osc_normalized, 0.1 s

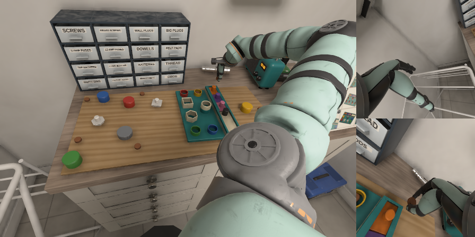R 340 -733 94, 0 -1 -100, 60 -80 1, 9, tips 13 24 104, 13 55 105, 6 36 57. L 480 202 369, 0 0 -100, -100 0 0, 81, tips 13 10 103, 18 -89 104, 3 -90 105. Base. Head -52 42. Camera 93 -67 491, 39 -58 -71, -78 -62 7

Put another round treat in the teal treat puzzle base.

[0.060, 0.107, 0.029, 0.000, 0.000, 0.000, 1.00, 0.000, 0.006, 0.000, 0.004, -0.011, -0.001, 0.000, 0.006, -0.006, 0.000, 0.000, 0.000, 0.000, 0.000, 0.000, -1.00, 0.000, 0.000, 0.000, 0.000, 0.000, 0.000, 0.000, 0.000, 0.000, 0.000, 0.000, 0.000, 0.000, 0.000]
